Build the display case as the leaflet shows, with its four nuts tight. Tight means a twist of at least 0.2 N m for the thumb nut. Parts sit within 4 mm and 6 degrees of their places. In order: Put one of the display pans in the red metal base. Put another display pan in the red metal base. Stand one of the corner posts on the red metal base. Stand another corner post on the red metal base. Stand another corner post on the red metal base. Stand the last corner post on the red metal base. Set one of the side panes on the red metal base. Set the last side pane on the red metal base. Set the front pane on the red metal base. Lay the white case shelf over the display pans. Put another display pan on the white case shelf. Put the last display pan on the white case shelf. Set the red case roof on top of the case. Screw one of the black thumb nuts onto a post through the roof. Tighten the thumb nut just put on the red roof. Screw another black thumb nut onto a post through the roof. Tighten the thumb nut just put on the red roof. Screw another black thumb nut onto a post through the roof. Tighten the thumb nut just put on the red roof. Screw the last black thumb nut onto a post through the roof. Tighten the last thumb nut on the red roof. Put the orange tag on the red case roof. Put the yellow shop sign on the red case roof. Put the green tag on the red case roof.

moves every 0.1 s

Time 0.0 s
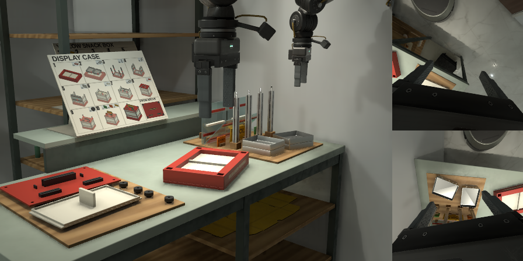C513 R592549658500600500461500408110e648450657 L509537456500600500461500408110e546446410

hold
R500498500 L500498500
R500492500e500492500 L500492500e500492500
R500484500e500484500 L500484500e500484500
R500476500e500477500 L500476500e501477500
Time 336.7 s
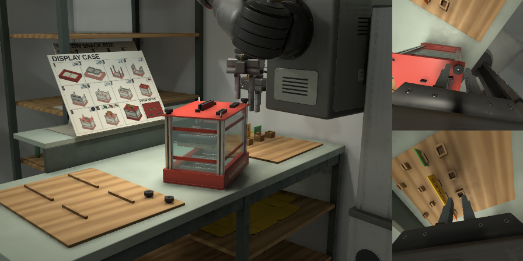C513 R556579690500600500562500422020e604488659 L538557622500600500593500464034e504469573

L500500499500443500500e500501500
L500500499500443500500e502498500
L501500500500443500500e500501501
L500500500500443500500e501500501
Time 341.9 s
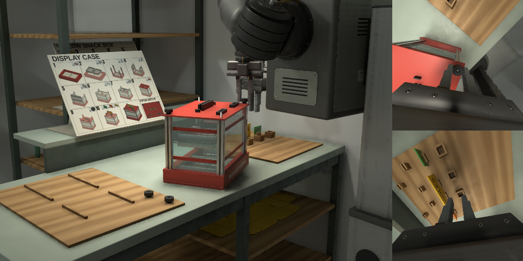C513 R556579690500600500562500422020e604488659 L538558622500600500592500461024e510460571

L500501500500559500500e501500500
L500501500500559500500e501499500
L500501501501559501500e500501501
L500501501501559501500e501500500
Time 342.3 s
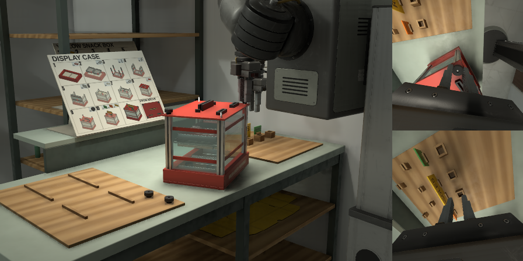C513 R556579690500600500562500422020e604488659 L539558622500600500535500406024e510460571

L500500501500560500500e501500500
L500500500500559500500e500501500
L500500500500559500500e502498499
L500500500500557500500e506492498
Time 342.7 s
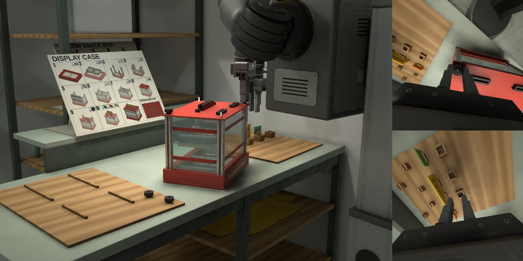C513 R556579690500600500562500422020e604488659 L539558622500600500457500410024e510460571

L500500500500547500500
L500500500500535500515
L500500500500520500510
hold
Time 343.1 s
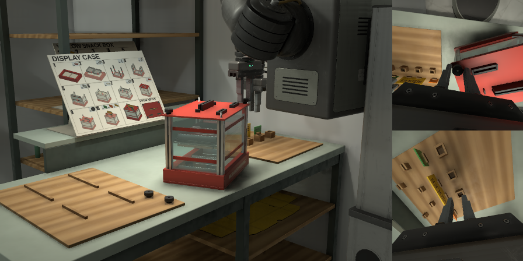C513 R556579690500600500562500422020e604488659 L539559622500600500424500436036e513457571

hold
hold
hold
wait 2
L500497499500492500500
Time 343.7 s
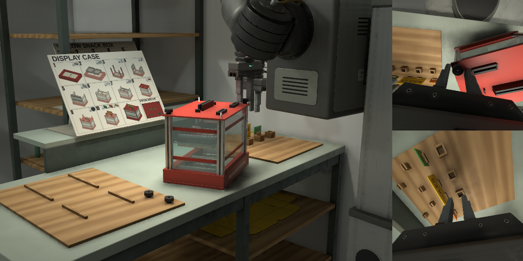C513 R556579690500600500562500422020e604488659 L539558622500600500424500436034e513457571

L499494499500484500500
L499494500500477500500
L500497500500472500500
L501499500500461500500
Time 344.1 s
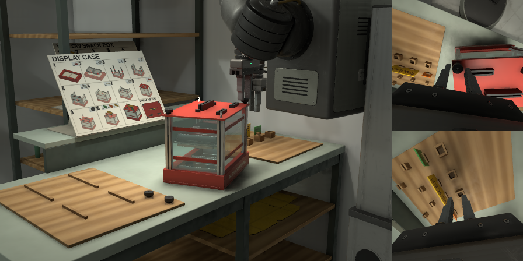C513 R556579690500600500562500422020e604488659 L539557622500600500444500417034e512458571

L500500499500450500500
L500500499500445500500
L500500499500443500500
L500500500500443500500
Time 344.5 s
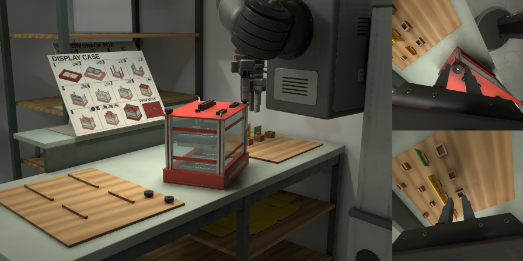C513 R556579690500600500562500422020e604488659 L539557622500600500503500400034e507462572

L500500500500443500500
L500500500500444500500
L500500499500443500500
L500500500500442500500
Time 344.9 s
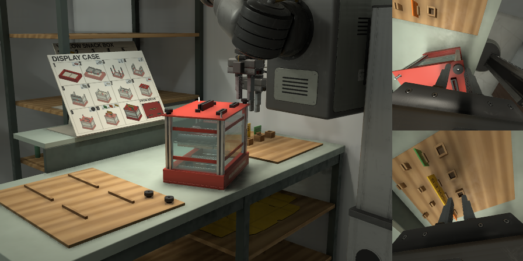C513 R556579690500600500562500422020e604488659 L538557622500600500579500439034e504468573

L500499500500443500500e500504501
L500500500500444500500e501501500
L500500499500443500500e502498500
L501500499500443500500e501499500
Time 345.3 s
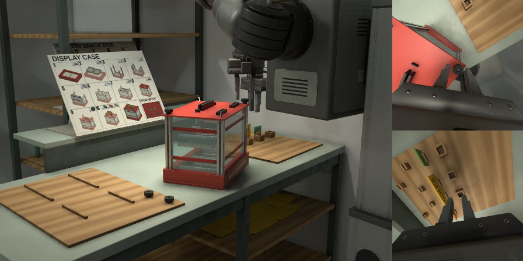C513 R556579690500600500562500422020e604488659 L538557622500600500599500512034e504470573

L500500499500443500500e501500501
L500500500500443500500e501499500
L500500500500442500500e500501501
L500500500500442500500e501499500
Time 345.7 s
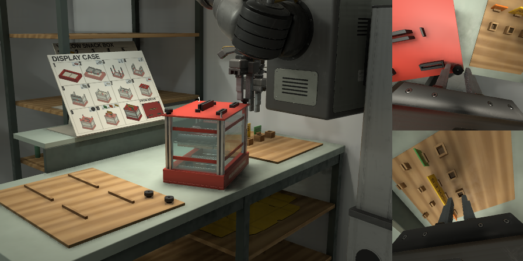C513 R556579690500600500562500422020e604488659 L538557622500600500562500579034e504469573

L501500500500443499500e500501500
L500500500500442500500e500499500
L500499500500443500500e501499500
L500500500500443500500e500500500
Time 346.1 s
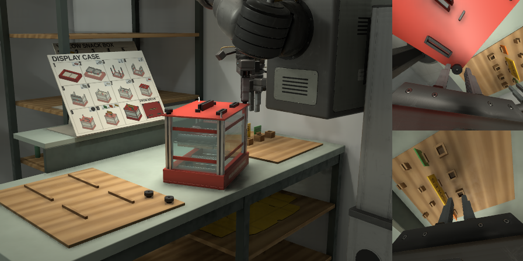C513 R556579690500600500562500422020e604488659 L539557622500600500488500599034e504469573

L500501499500443500500e499501500
L500500499500443500500e499501500
L500500499500442500500e500499499
L500499499500443499500e500500499
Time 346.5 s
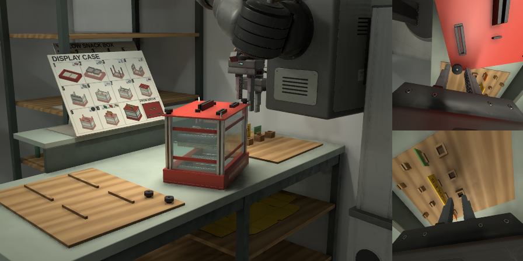C513 R556579690500600500562500422020e604488659 L539557622500600500422500562034e504469573

L500499500500444499500e500498499
L500499500500453500500e499501500
L500500500500465500500e499504502
L501504500500473500500e498508502
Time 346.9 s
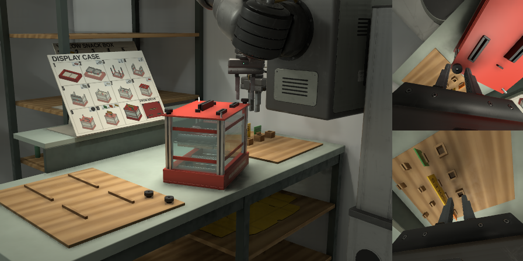C513 R556579690500600500562500422020e604488659 L539557622500600500400500503034e504470573

L500506500500479500500
L500505500500487500500
hold
hold
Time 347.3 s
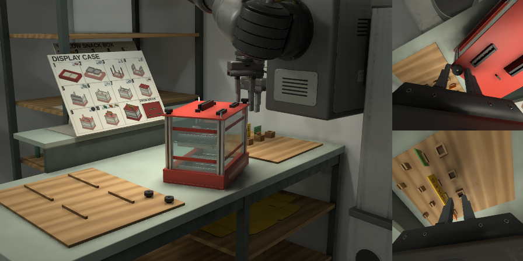C513 R556579690500600500562500422020e604488659 L539558622500600500402500483034e503472574

hold
hold
L500500499500500500467
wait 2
L500500500
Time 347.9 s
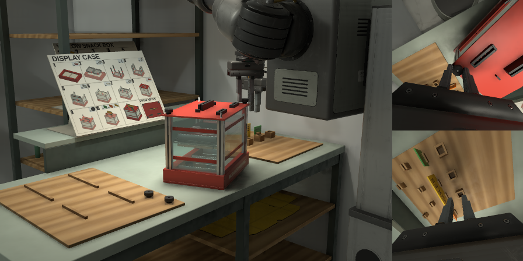C513 R556579690500600500562500422020e604488659 L539558622500600500402500482024e503472574

hold
hold
L500500500500501500500
L500500500500508500500
L500501500500516500500
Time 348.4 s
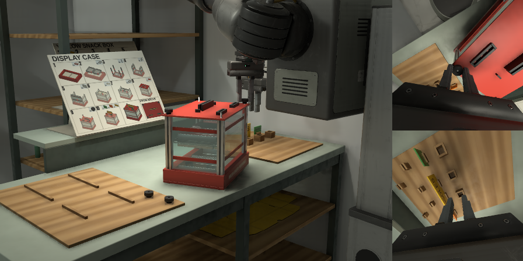C513 R556579690500600500562500422020e604488659 L539558622500600500401500489024e503472574

L500501500500523500500
L500501500500529500500
L500501500500540500500
L499501500500550500500e506487497
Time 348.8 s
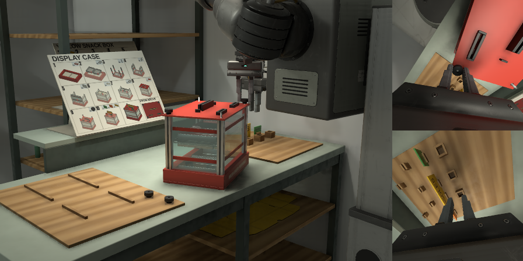C513 R556579690500600500562500422020e604488659 L539558622500600500406500534024e504470574

L499501500500557500500e508484497
L499501500500558500500e508484497
L499501500500558501500e509486497
L500501500501559501500e511486497
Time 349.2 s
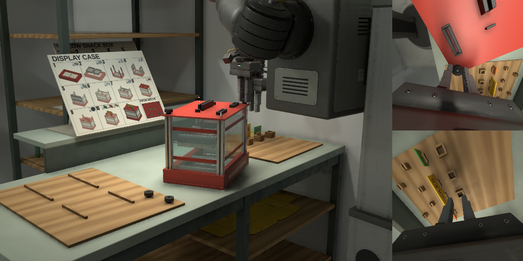C513 R556579690500600500562500422020e604488659 L539558622500600500458500591024e507464572

L500501500501559501500
L499501500500559500500e506492498
L499501501500558500500e503496499
L499501501500559500500e501499500
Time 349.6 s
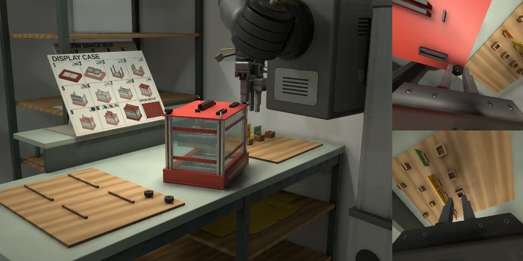C513 R556579690500600500562500422020e604488659 L539558622501600500537500593024e510460571

L499500500500558500500e499501500
L499500500501558500500
L500500500501559501500e500499500
L500500500501559501500e500502501
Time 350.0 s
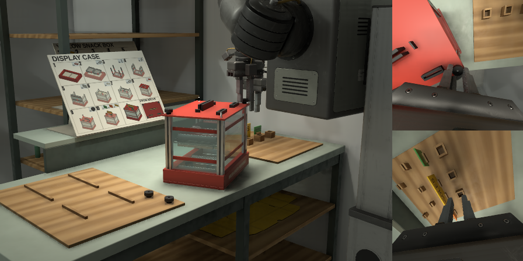C513 R556579690500600500562500422020e604488659 L539558621500600500592500538024e510460571

L500500500500559500500e500501500
L500500500500559500500e501500500
L500501500500559501500e500501501
L500501500500558501500e501500500
